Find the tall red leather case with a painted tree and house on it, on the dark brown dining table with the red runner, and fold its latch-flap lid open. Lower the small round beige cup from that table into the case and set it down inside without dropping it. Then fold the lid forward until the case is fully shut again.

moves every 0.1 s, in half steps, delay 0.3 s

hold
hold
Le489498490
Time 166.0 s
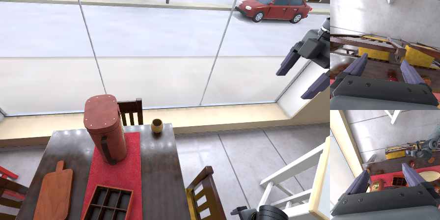C547 R596562334500600500514500401094e666502363 L586683262500600500514500401094e656654211

Le481496482
Le481496482
Le484496488
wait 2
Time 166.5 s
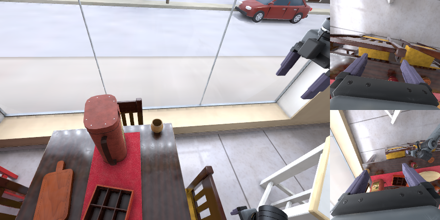C547 R596562334500600500514500401094e666502363 L586683262500600500514500401094e654654209

hold
B499499502
B498495507
B495489514
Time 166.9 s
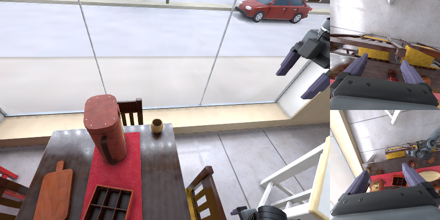C547 R596562334500600500514500401094e666502363 L586683262500600500514500401094e652653207

B493484523
B491478531
B488473537
B486468544
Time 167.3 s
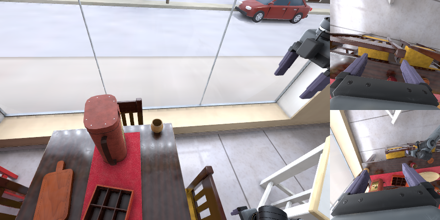C547 R594562334500600500517500401094e664502365 L587683262500600500517500401094e654654209

B485464551
B484459556
B482455561
B481452567
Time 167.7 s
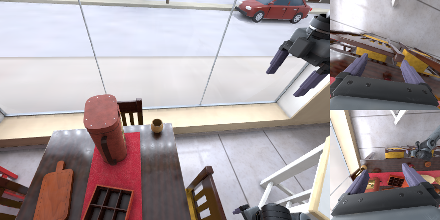C547 R589562336500600500529500404094e655502374 L591683263500600500529500404094e663654218

B480449571
B479446574
B478443577
B478442580
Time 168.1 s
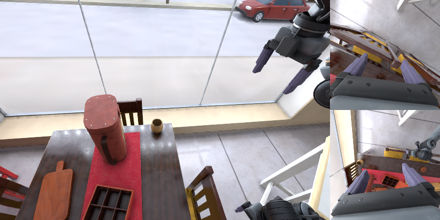C547 R580562337500600500547500412094e638502387 L596683266500600500547500412094e676654235

B478441581
B477441582
B477441581
B478441580
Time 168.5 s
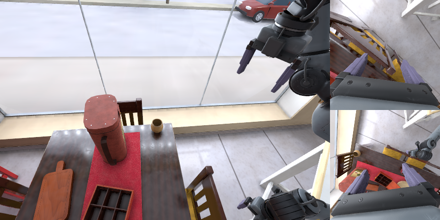C547 R569562337500600500567500426094e614502399 L602683272500600500567500426094e686654260

B478442579
B479444577
B479447574
B480450570
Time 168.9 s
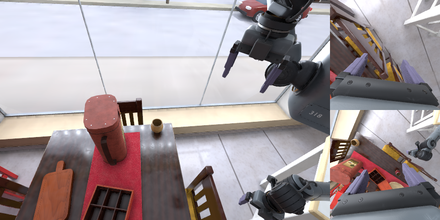C547 R558562334500600500583500445094e586502405 L606683279500600500583500445094e691654288

B481453565
B483456560
B484460555
B485465549
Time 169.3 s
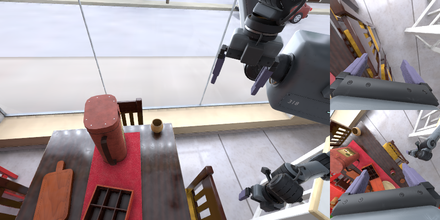C547 R550562328500600500594500465094e560502404 L609683285500600500594500465094e689654314

B487470542
B489475535
B489486529
B490496521
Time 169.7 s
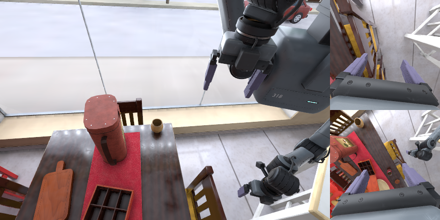C547 R544562323500600500598500481094e541502399 L609683291500600500598500481094e683654333

B493500513
hold
hold
hold
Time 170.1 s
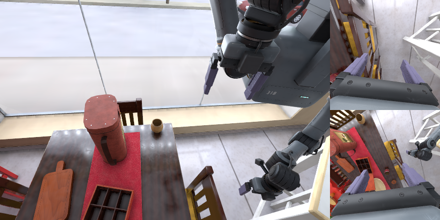C547 R545562321500600500599500488094e534502396 L612683294500600500599500488094e681653343

hold
hold
hold
hold
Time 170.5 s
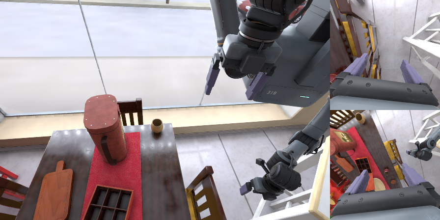C547 R545562321500600500599500489094e534502396 L612683294500600500599500489094e682653344

R482512513500508500500e494506516
R459526527500516500500e491512535
R438542543500524500500e493516553
R421554553500530500500e485526559
R414558558500532500500e472536554
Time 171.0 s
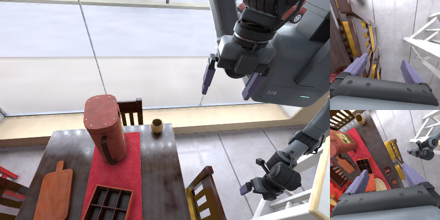C547 R542564323500600500599500485094e533503397 L612683294500600500599500489094e682653344

R412558559500534500500e486528552
R412558559501534502500e493526549
R413558561501534502500e488532542
R411558561501534502500e482534539
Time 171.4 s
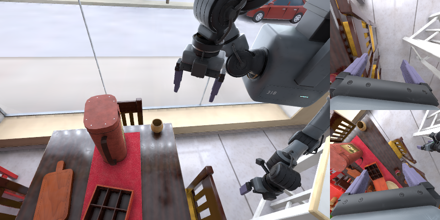C547 R525576334501600500593499463094e529509409 L612683294500600500599500489094e682654344

R410558560501534502500e484532533
R410560560501534502500e486530528
R410558560501536502500
R409558560501536502500
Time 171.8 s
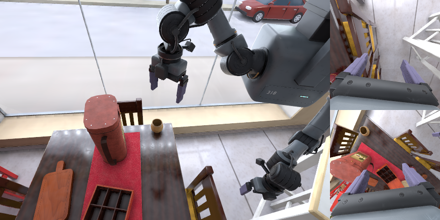C547 R505589347501600500580499440094e526516419 L612683294500600500599500489094e682653344

R409558560501534502500
R410558560501534502500
R410558560501534502500
R410558560501534502500
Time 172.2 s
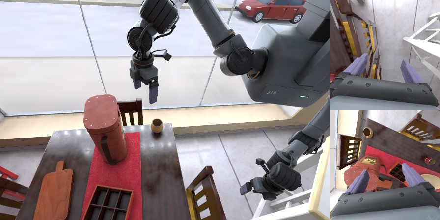C547 R486602361501600500561499421094e523523424 L612683294500600500599500489094e682653344

R414554558502532504500
R431542546502526504500
R450528531501518502500
R474514516501510502500
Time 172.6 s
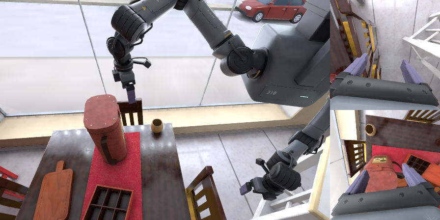C547 R466616374501600500539499408094e518529425 L612683294500600500599500489094e682653344

R492504506
hold
hold
R497528499500500500473
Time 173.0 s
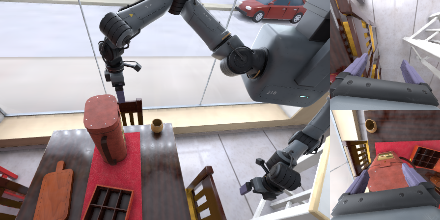C547 R458621379500600500528500404094e514533424 L612683294500600500599500489094e682653344

R496560500
R497580499
R496590502
R495594502
R492590501
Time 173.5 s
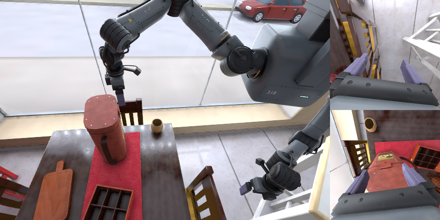C547 R457627379500600500528500404094e512536424 L612683294500600500599500489094e682653344

R486562498
R480532494
R483512497
hold
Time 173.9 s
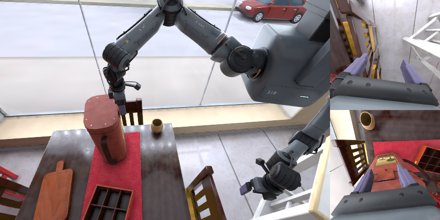C547 R456648380501600500528500404067e507544422 L612683294500600500599500489094e682653344

hold
hold
R500500500498502501497
hold
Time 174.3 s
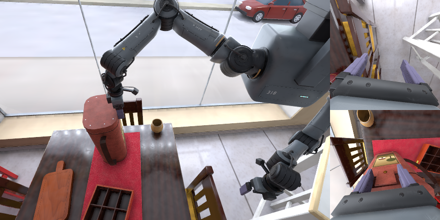C547 R453652379500600500528500404067e505547420 L612683294500600500599500489094e682653344

R500500500500500500500
R498498501502498499497
hold
R499500498500500500497
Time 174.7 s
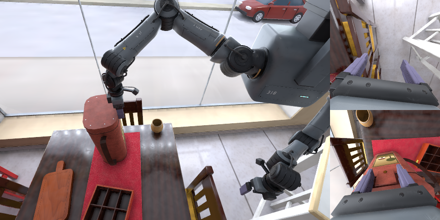C547 R453652379500600500527500404064e505547420 L612683294500600500599500489094e682653344

hold
R500500500500500500497
hold
R500500500500500500497
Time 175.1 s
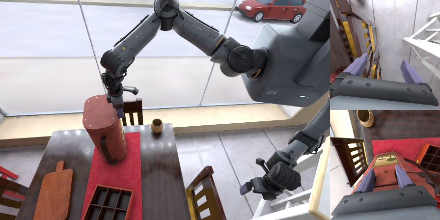C547 R453652379500600500527500404058e505547420 L612683294500600500599500489094e682653344

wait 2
R499496498
R500484500
R500468500499500503500
R495446498
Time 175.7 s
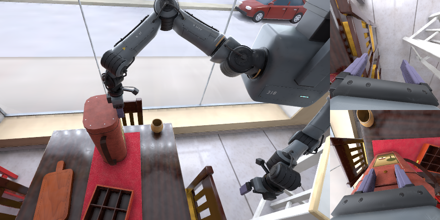C547 R453652379500600500527500404054e505547420 L612683294500600500599500489094e682653344

R489432496499500503500
R480426494
R470426491499498503500
R460430489499498503500
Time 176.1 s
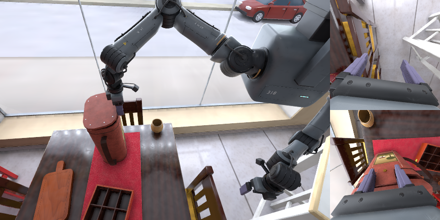C547 R453645379499600500527500404055e506544421 L612683294500600500599500489094e682653344

R454434485499500503500
R450442485499500503500e492476453
R447450484499500503500e495470443
R455462487500500504500e493480450
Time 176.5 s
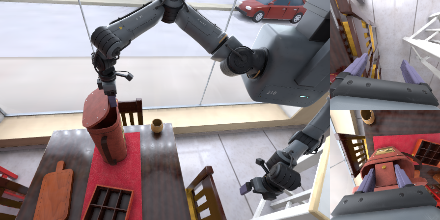C547 R447629377498600499527500404055e507539418 L612683294500600500599500489094e682653344

R467476490
R482488495
hold
hold
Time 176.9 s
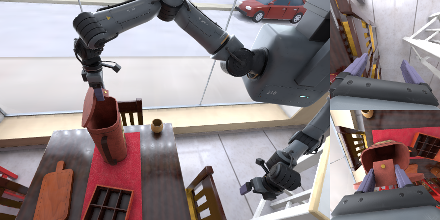C547 R436618374496600499527500404055e506534407 L612683294500600500599500489094e682654344

hold
R485494496498500505540
R465486489498500510500
R440480483496500515500
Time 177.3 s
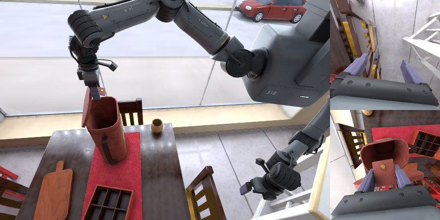C547 R434617373495600499527500404054e505534405 L612683294500600500599500489094e682654344

R420480478496500519500
R412490475495500522500
R414504475494500525500
R429512479495500522500
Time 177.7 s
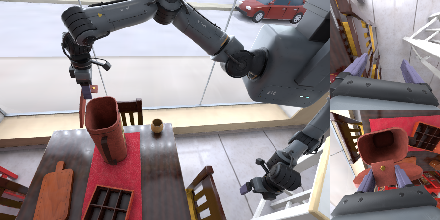C547 R424614371487599496527500404061e504535402 L612683294500600500599500489094e682654344

R448512486495500518500
R465510491496500511500
R480508494499500507500
R492506497
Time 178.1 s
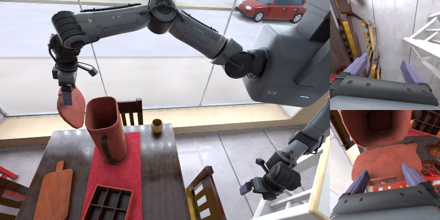C547 R407615366471596492527500404094e499541395 L612683294500600500599500489094e682654344

R504504500500498500500
R518502507501496497500
R535504511504494494500
R570508519505488487500e521466543
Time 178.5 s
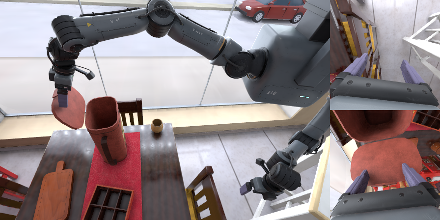C547 R404616365467594491527500404094e498544395 L612683294500600500599500489094e682654344

R603510529509482481500
R618514539512476482500
R622518544512470482500
R620520549510462483500
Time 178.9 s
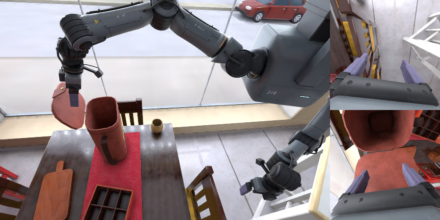C547 R415617368475596492534501406094e501540401 L612683293500600500599500489094e682653344

R618522555509456485500
R617524555508452488500e558464557
R614530554508452488500e559468548
R609542552506452489500e549480542
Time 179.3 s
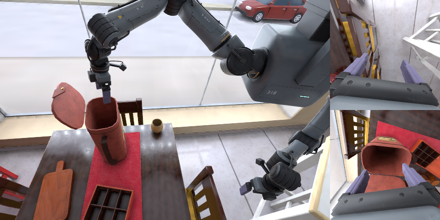C547 R442621378488599496557503418094e511532417 L612683294500600500599500489094e682653344

R602556551505452491500
R589574548506454493500
R576590543504456494500
R562600536501458497500
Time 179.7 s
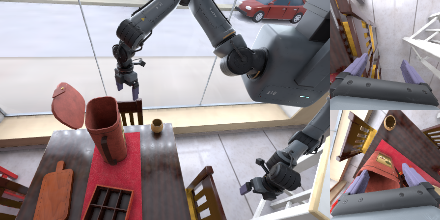C547 R466630390496600498583502444094e523526428 L612683294500600500599500489094e682654344

R550608533500462500500
R546612530500464500500
R545612528500464500500
R543610529500464500500
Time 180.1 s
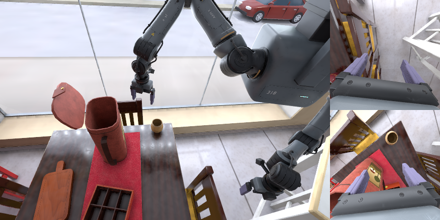C547 R482650399500600500597500475094e526528434 L612683294500600500599500489094e682653344

R542610531500466500500
R542610530500466500500
R543606527500466500500e457568482
R534584522501472502500e467558484
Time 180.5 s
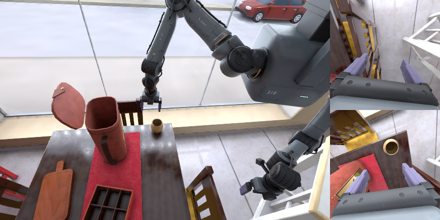C547 R492676406500600500600500502094e518539434 L612683294500600500599500489094e682653344

R523558516501482502500
R511528510500492500500
R503508503500498500500
hold
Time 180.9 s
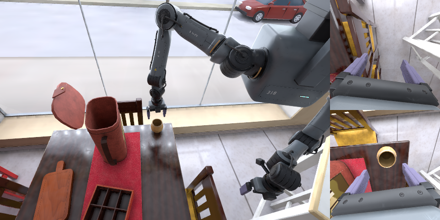C547 R500697411500600500597500525094e508553430 L612683294500600500599500489094e682654344

hold
R501526502
R502554504
R503562501
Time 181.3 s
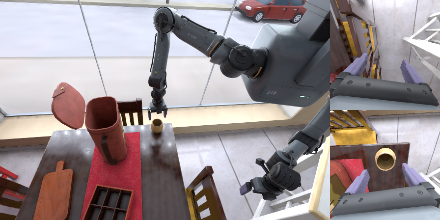C547 R501699412500600500596500527094e507556429 L612683294500600500599500489094e682653344

R501556502e464544444
R498546501e461540423
R500536500e468534422
R503522501e483522457
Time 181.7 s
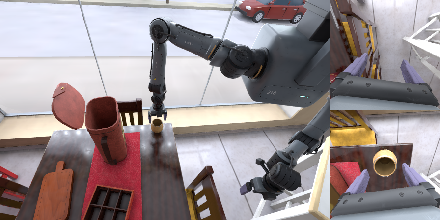C547 R501710412500600500596500527094e502564424 L612683294500600500599500489094e682653344

Re495506483
hold
hold
R500500500500500500496
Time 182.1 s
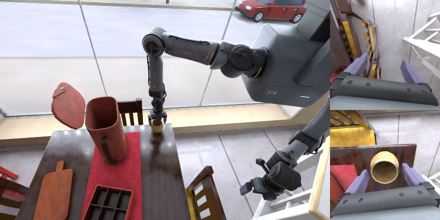C547 R501717413500600500596500527094e496571410 L612683294500600500599500489094e682653344

hold
hold
hold
hold
R500500500500500500496
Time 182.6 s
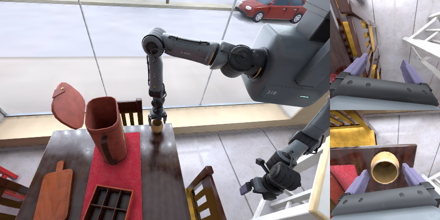C547 R501717412500600500596500527094e495571409 L612683294500600500599500489094e682653344

hold
R500500500500500500496
hold
R500500500500500500496
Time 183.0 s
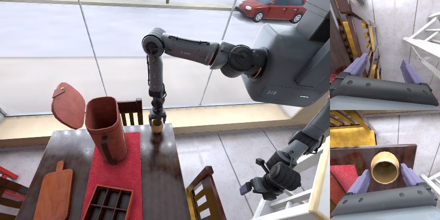C547 R501717412500600500596500527086e495571409 L612683294500600500599500489094e682653344

hold
R500500500500500500496
hold
R500500500500500500496
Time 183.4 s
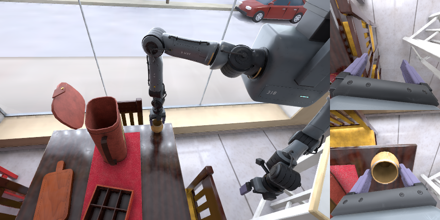C547 R501717412500600500596500527078e495571409 L612683294500600500599500489094e682653344

hold
hold
R500496500
R500480500
R500458500e511454526
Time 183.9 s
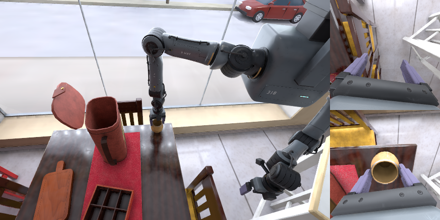C547 R501717412500600500596500527076e495571409 L612683294500600500599500489094e682653344

R500434500e515432519
R500420500
R498430501
R498450501
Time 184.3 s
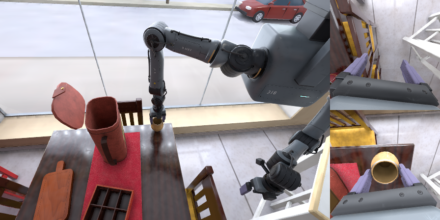C547 R501710412500600500596500527076e497566412 L612683294500600500599500489094e682653344

R501476497
hold
hold
hold
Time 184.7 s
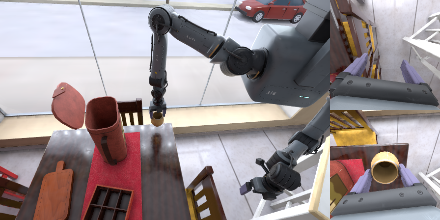C547 R501697412500600500596500527076e502552418 L612683294500600500599500489094e682654344

R491476495
R479450487
R467422480
R462402473
R457392471e551420512
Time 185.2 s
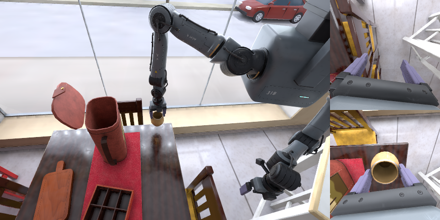C547 R501695412500600500596500527076e503549418 L613683294500600500599500489094e682654344

R454390470
R456390469
R457390471
R457392471
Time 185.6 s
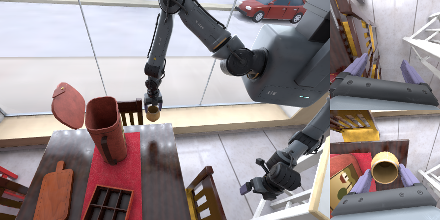C547 R492674406500600500596500527076e513533421 L612683294500600500599500489094e682654344

R457398471e542458497
R468422477e530504548
R479450487e518536575
R487464490e506540558
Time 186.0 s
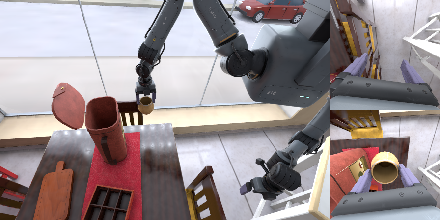C547 R483650400500600500596500527076e524518419 L612683294500600500599500489094e682654344

R484464489e503528536
R484462489e502516519
R481458487e499506503
R462440473e488502488
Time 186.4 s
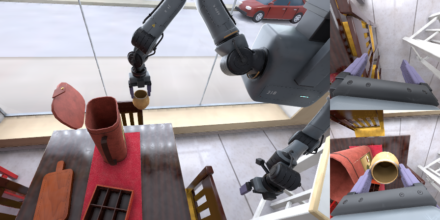C547 R477636396500600500596500527076e529521431 L612683294500600500599500489094e682653344

R440430459e466518482
R423448449e443528466
R415474442e433522438
R411492439
